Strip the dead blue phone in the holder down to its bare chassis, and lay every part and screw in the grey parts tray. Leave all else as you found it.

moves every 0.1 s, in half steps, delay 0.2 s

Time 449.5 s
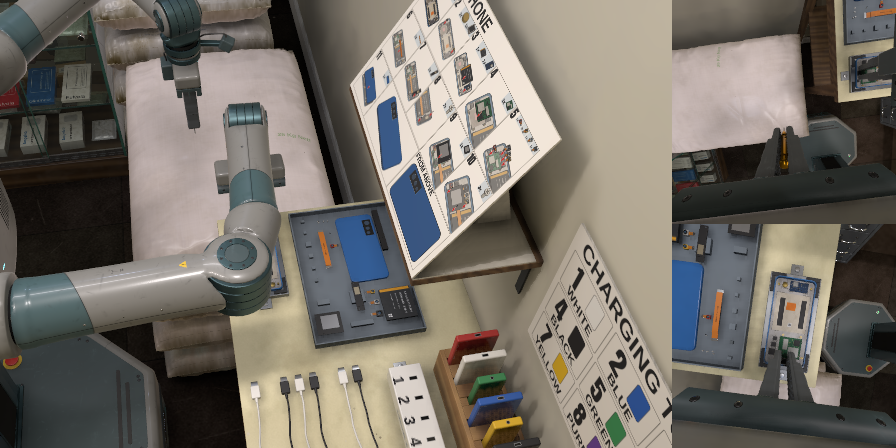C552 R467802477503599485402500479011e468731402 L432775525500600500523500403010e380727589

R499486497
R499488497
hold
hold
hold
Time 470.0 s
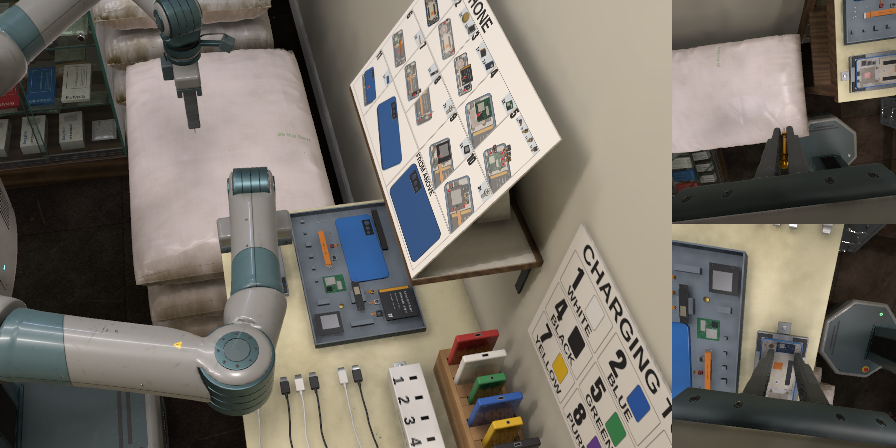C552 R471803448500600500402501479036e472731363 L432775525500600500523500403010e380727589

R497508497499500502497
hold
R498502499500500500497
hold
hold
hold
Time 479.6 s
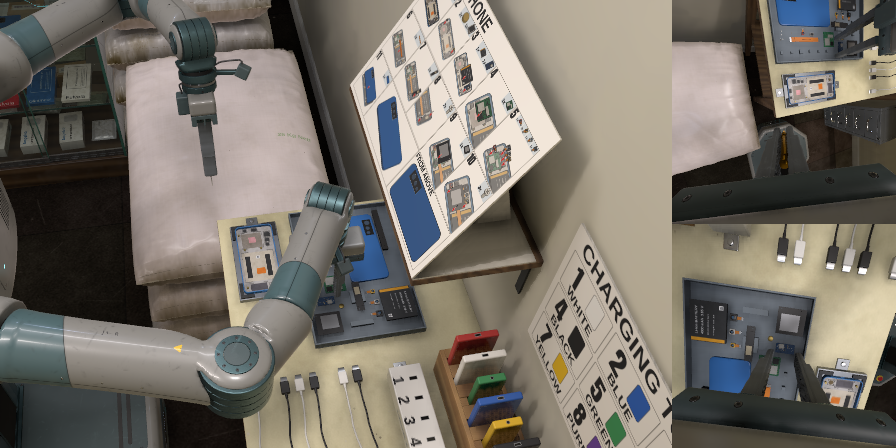C552 R503804442500600500402500479039e472732362 L445776492507594467522466408010e394736581

R422394494553498513500 L550500360456500488500
R399396486560498515500e463510355 L546498372459498489500
R382404483562498516500 L537496399469498492500
R372410479562498516500 L525494428477498493500
R368418480564498517500 L516496459487500496500
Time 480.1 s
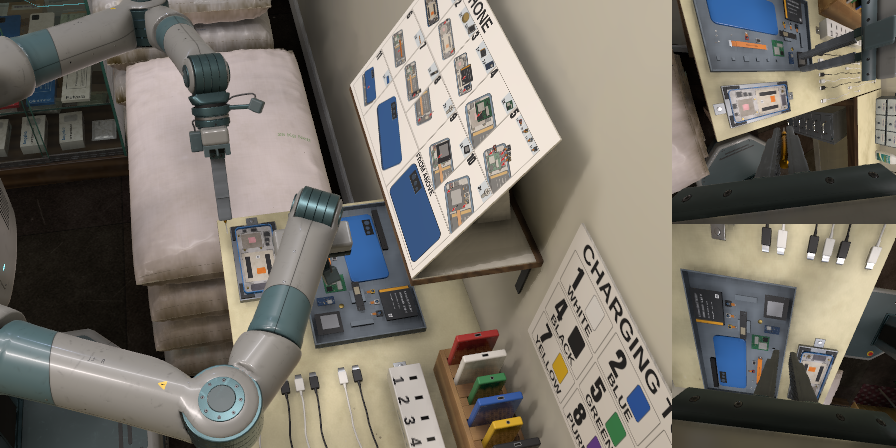C552 R493787442495596526402500478019e468730344 L456777462514578439518437424010e403748572

R370428487562498516500
R385456505550498514500
R408488525537498510500
R438516541
R462530545
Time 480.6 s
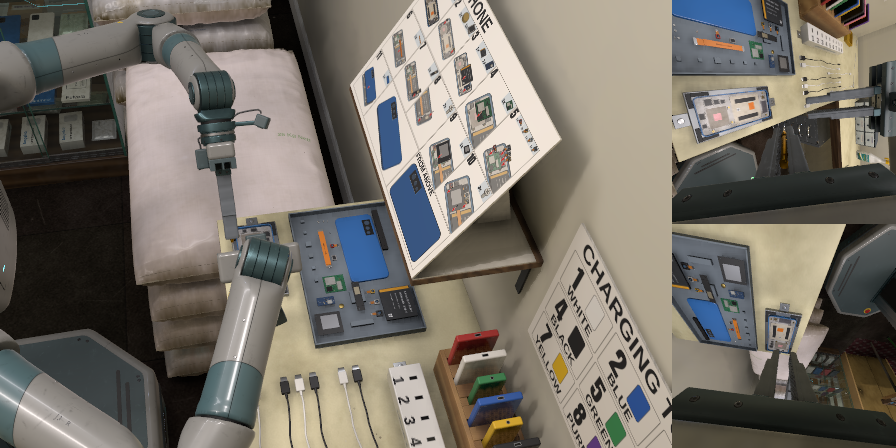C552 R469773439487577562403501478019e456737317 L460776452516571431516429431010e406753568

R479526533
hold
hold
hold
hold
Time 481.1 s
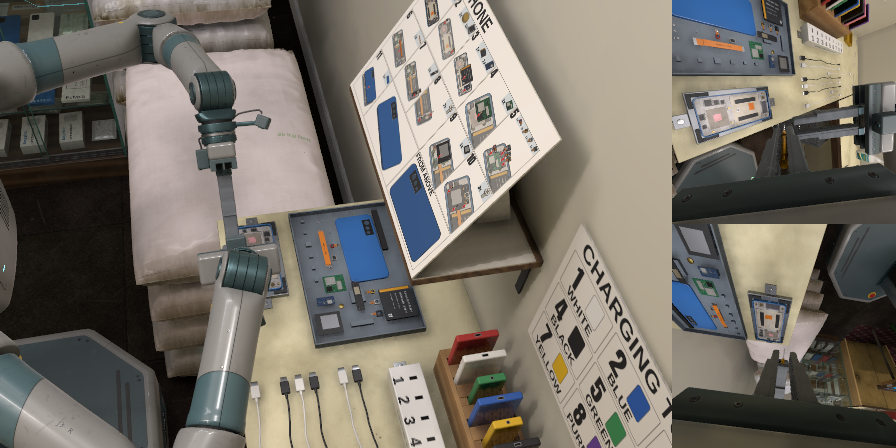C552 R461776446484571569403500477019e455743318 L460776452516571431516429431010e406753568

hold
hold
hold
R499498502 L497498503
hold
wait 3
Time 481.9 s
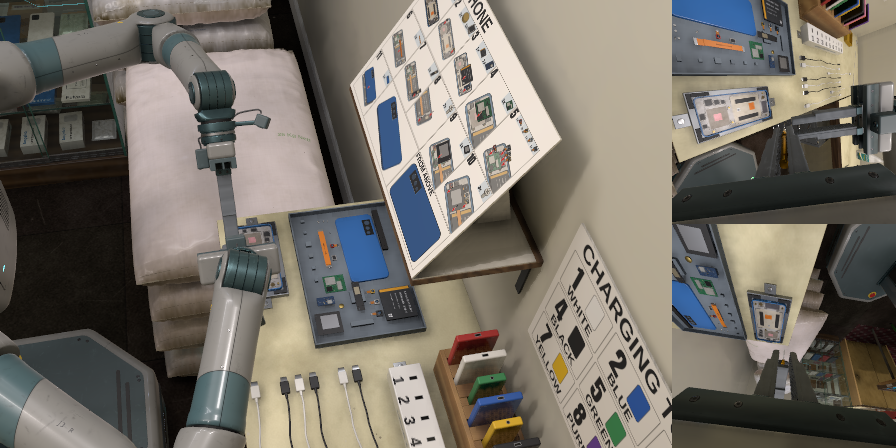C552 R461777446484571569403500477019e456744318 L460776453516571431516429431010e406753568

R496506507
R494514513
R492518518e506510513
R493518517e506510515
R493514515e505506510
R495512509
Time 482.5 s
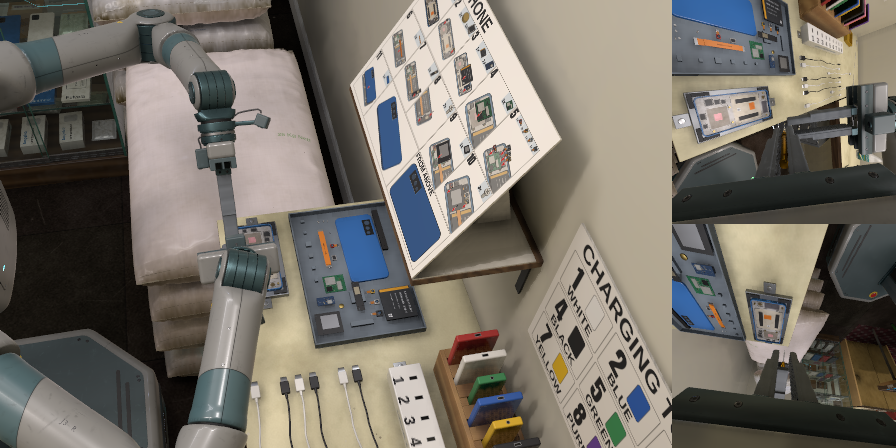C552 R461779448484571569403500477019e456745319 L460776453516571431516429431010e406753568

hold
R497502503
hold
R497498501500500500482
hold
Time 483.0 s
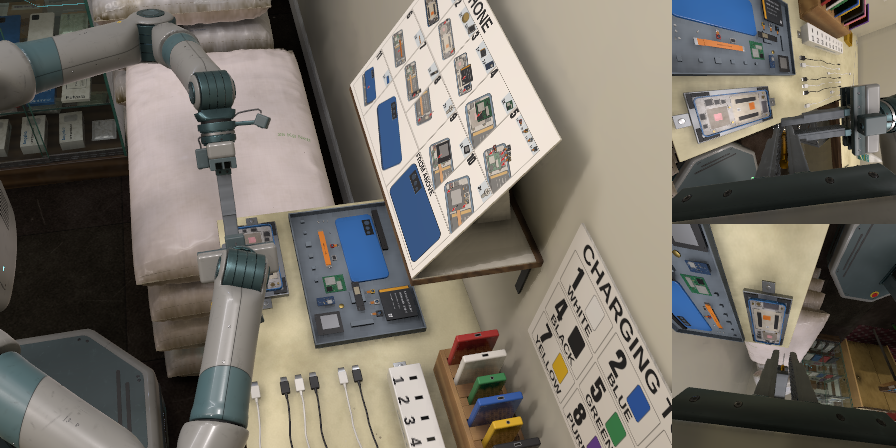C552 R460781450484571569403500477019e457745321 L460776453516571431516429431010e406753568

hold
hold
L498498499501498498500
hold
hold
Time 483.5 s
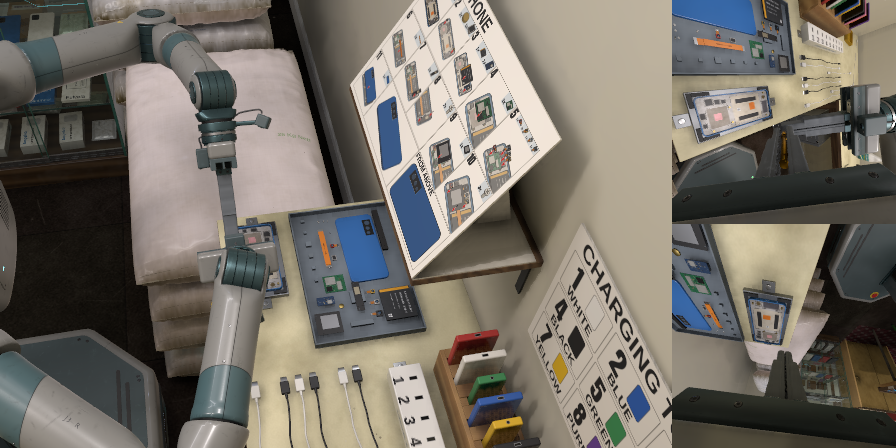C552 R460781450484571569403501476001e457745321 L460776453515571431516429431010e406753568

hold
L498498499500500500516
hold
hold
hold
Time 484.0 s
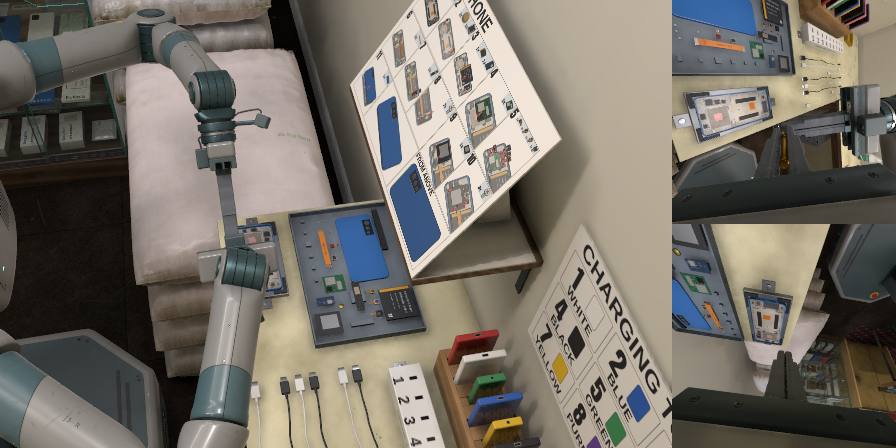C552 R460781450484571569403501476001e457745321 L460776453516571431516429431026e406753568

L497496503
L494486513
L490470530
L485446554
L477428577
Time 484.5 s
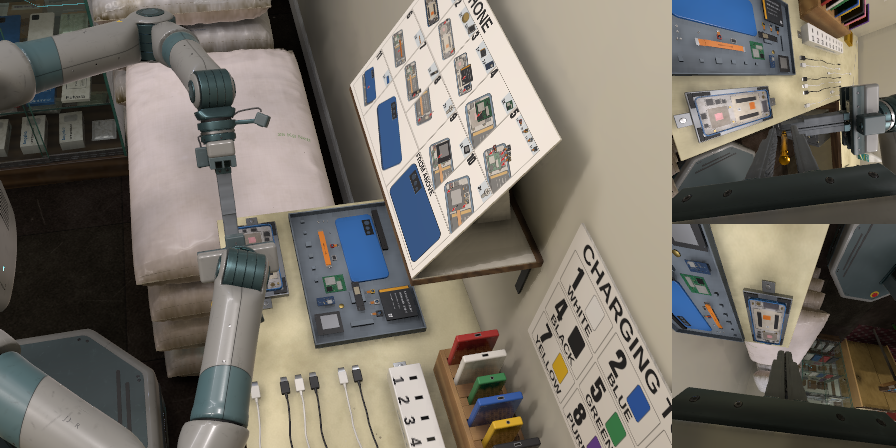C552 R460781450484571569403500477001e457745321 L459775454516571431516429431026e406753568

R497498495499504504500 L467428596
R497498491495510509500 L455440612e413460568
R497498478488522517500 L447462617e395470571
R495498469479534527500 L443478616
R495496458472546535500 L449492599
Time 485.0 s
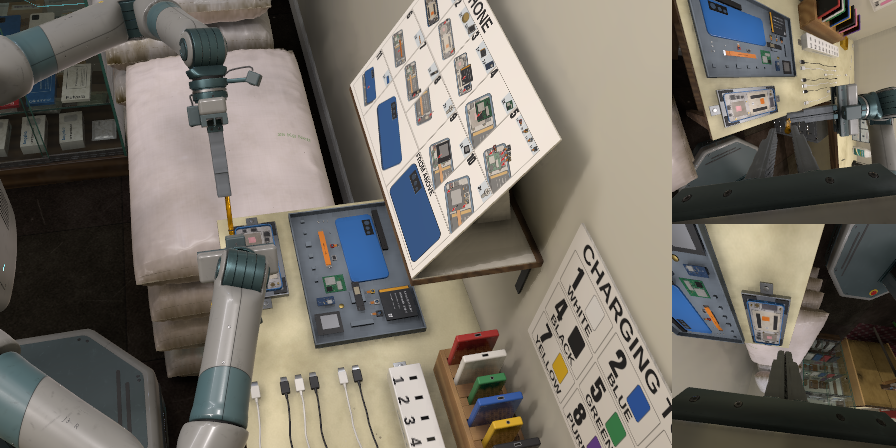C552 R460781449484571568402497480001e457745320 L454764470516571431516429431026e396746578

R495494452468554540500 L459496575
R493492449466560541500 L475500544
R495490450466564541500 L487500521
R494488454464568539500 L494500506
R495488456465568537500e508450507
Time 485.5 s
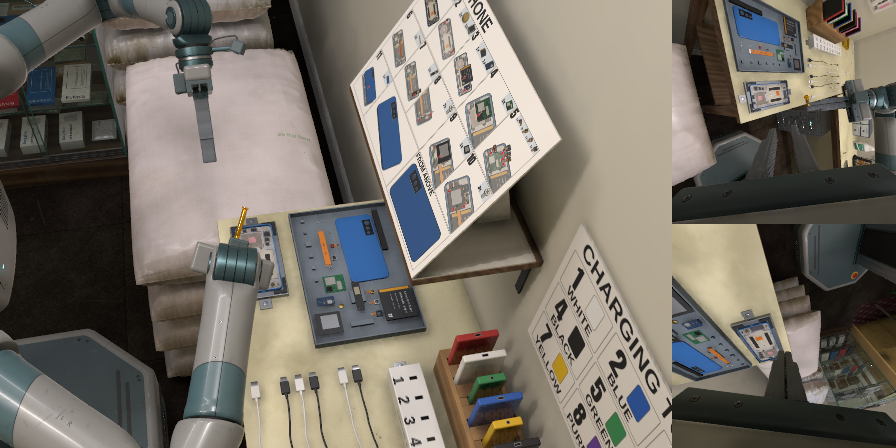C552 R459780441486580559405473515001e456739318 L446762487516570431516429431026e378743588

R496488461465570535500e510450509
R497490463466572533500
R502490467467574531500
R505490470468574527500
R509490473469576526500
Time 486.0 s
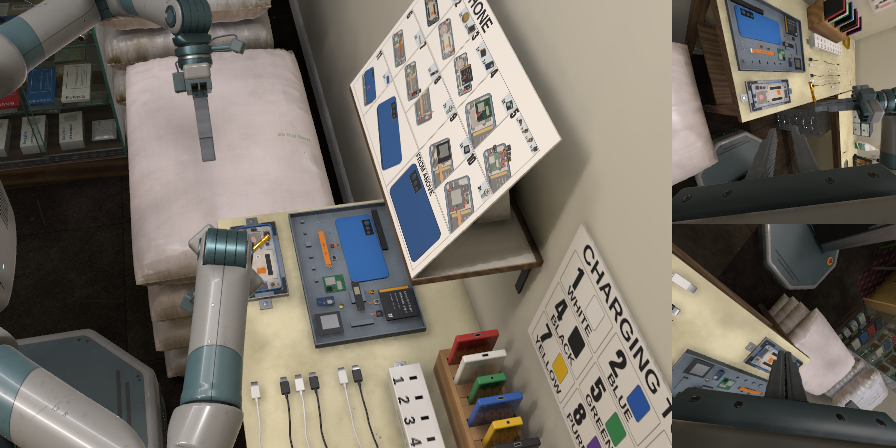C552 R459778433490589545433461563001e458730319 L446762487516571431516429431026e377743588

R508490475470576522500
R511494478469578519500
R513496479469578517500e516460535
R518498483470580515500e517460539
R520502483470580514500e516462541
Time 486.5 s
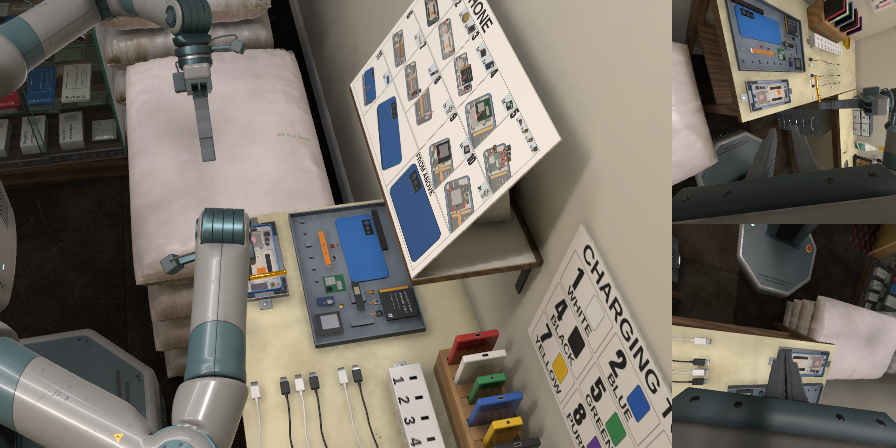C552 R461777428493595529480470593001e460722323 L446762487516571431516429431026e377743588

R523508487472580510500
R525512489473580506500
R526518490473582504500
R528522490475580500500
R529532488477570499500
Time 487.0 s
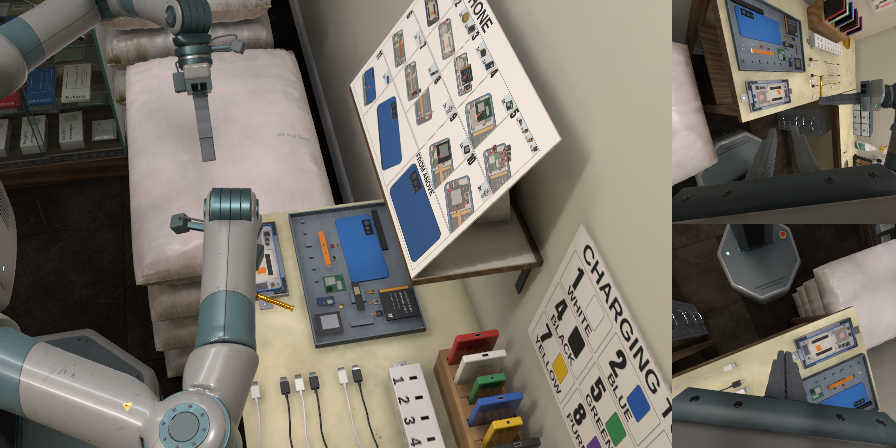C552 R465778426497599513534489593001e463716331 L446762487516571431516429431026e377743588

R528544484482556498500
R521560480488538498500
R516576476494520498500
R509588480e501546492
R504590487
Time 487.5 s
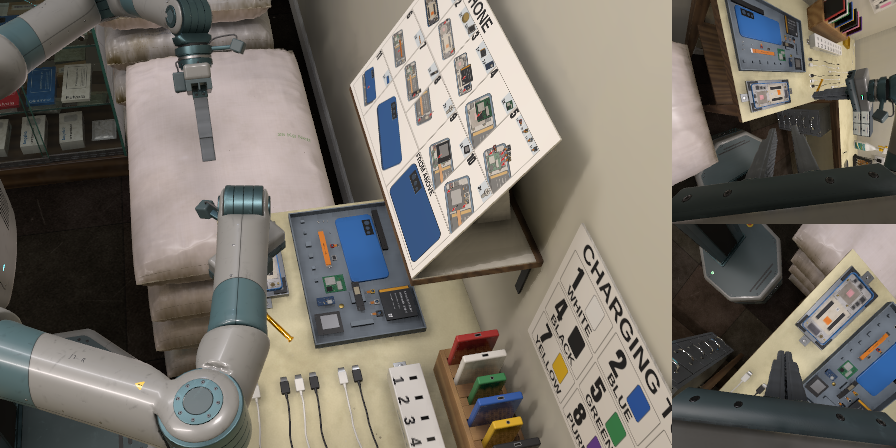C552 R471787423499600500569500572001e466715338 L446762488516571431516429431026e377743588

R500580494
R499566497
R498548499
R498534499
R498522499
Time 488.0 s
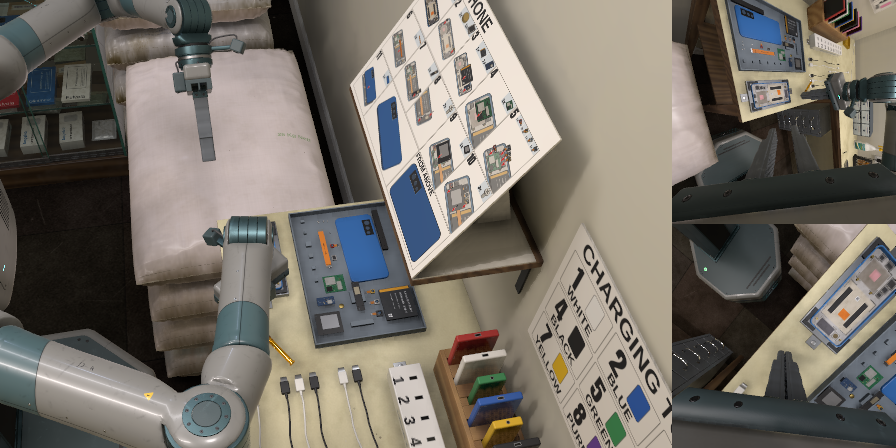C552 R472803421500600500570500571001e466724337 L446762487516571431516429431026e377743588

R498512499
hold
R498504499500500500515
hold
hold
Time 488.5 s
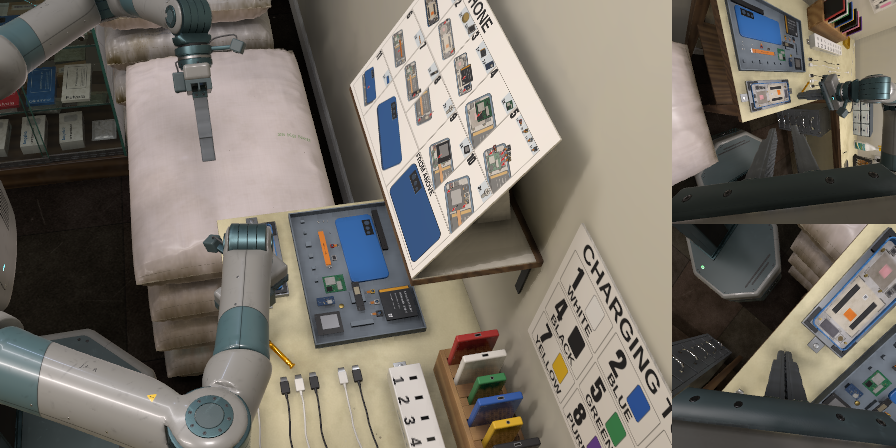C552 R472806421500600500570500571001e466727337 L446762487516571431516429431026e377743588

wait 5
R497498497 L499498497
hold
hold
R499498497
hold
hold
R500484500
R500466500
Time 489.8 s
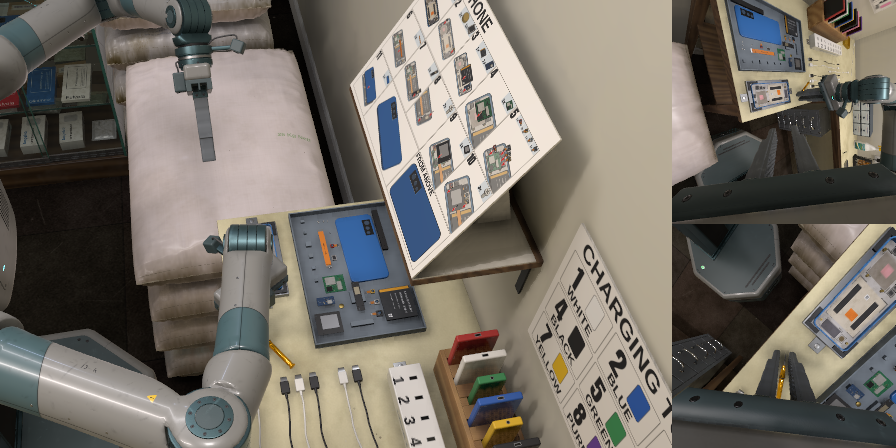C552 R471807421500600500570500571016e466727337 L446762487516571431516429431026e377743588

R499440502
R498416499
R499394497e496436499
R499382491
R497380478
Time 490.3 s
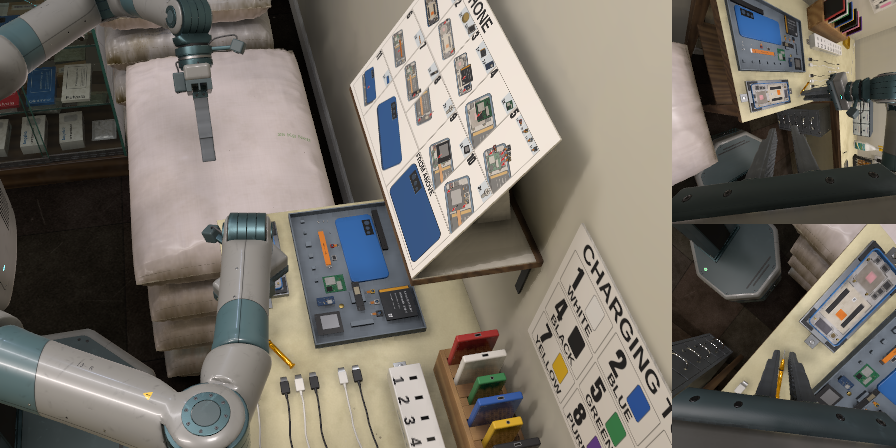C552 R472798421500600500570500571016e466723337 L446762487516571431516429431026e377743588

R494388460
R495414450
R496442448
R498470461
hold
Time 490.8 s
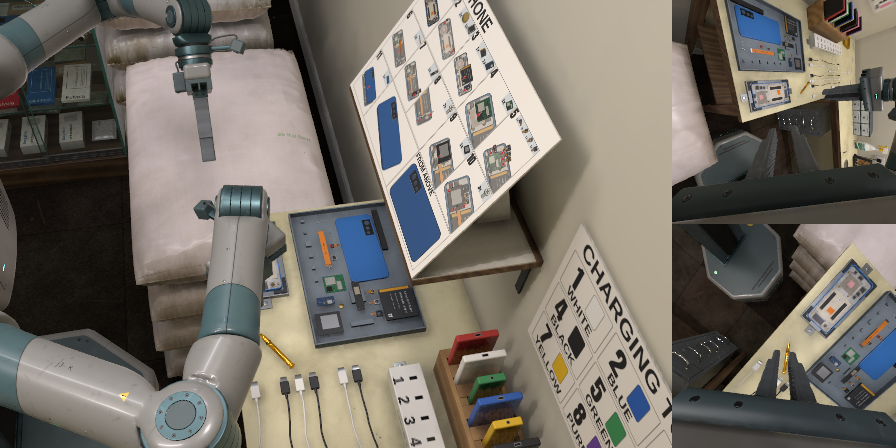C552 R471777416500600500570500571016e463711332 L446762487516571431516429431026e377743588

hold
hold
R499498497
hold
hold
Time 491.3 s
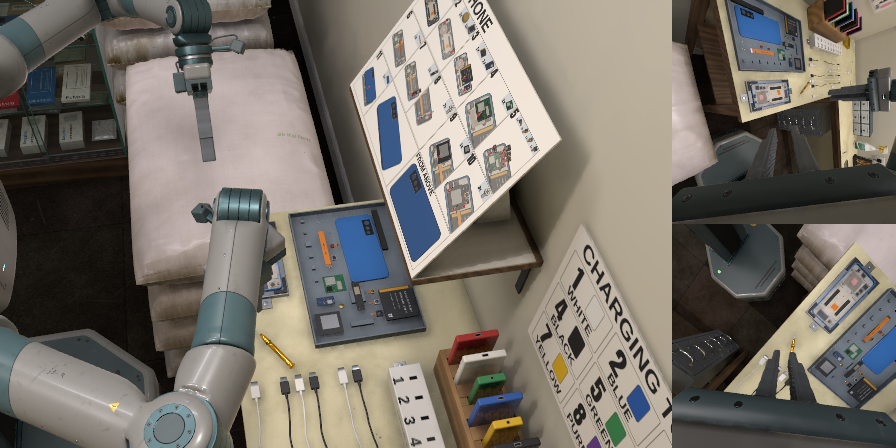C552 R471774412500600500570500571016e461710328 L446762487516571431516429431026e377743588

hold
hold
hold
hold
hold
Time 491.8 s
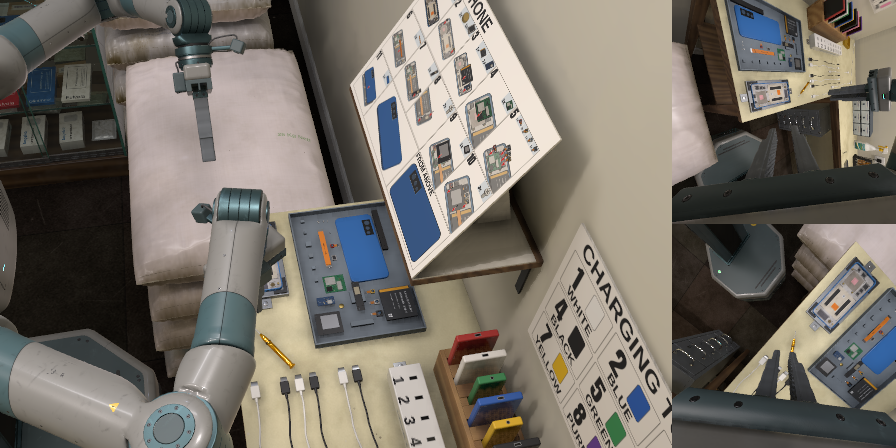C552 R471774412500600500570500571016e461710328 L446762487516571431516429431026e377743588

hold
hold
hold
hold
hold
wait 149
done
